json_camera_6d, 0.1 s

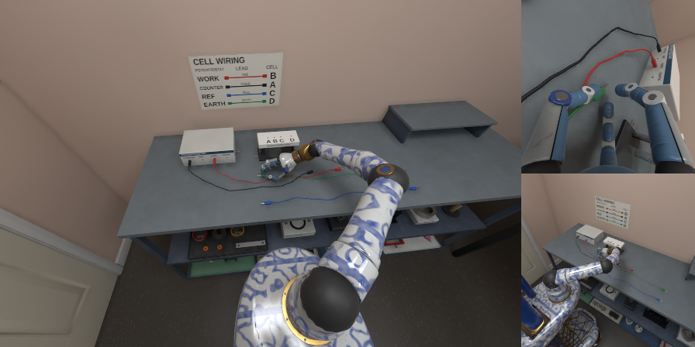R 26 -8 905, -83 39 40, -33 -92 21, 26, tips 0 -21 147, 18 10 147, -18 11 147. Base. Camera 726, 0 -64 -77
{"arm": {"position": [0.026, -0.008, 0.905], "rotation": [-0.453, -0.040, -0.890, -0.331, -0.920, 0.210], "gripper": 0.026, "thumb": [0.000, -0.021, 0.147], "index": [0.018, 0.010, 0.147], "middle": [-0.018, 0.011, 0.147]}, "base": [0.000, 0.000, 0.000]}

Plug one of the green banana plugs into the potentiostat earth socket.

{"arm": {"position": [0.024, -0.005, 0.907], "rotation": [-0.524, -0.089, -0.847, -0.226, -0.944, 0.239], "gripper": 0.026, "thumb": [0.000, -0.021, 0.147], "index": [0.017, 0.010, 0.146], "middle": [-0.018, 0.011, 0.147]}, "base": [0.000, 0.000, 0.000]}
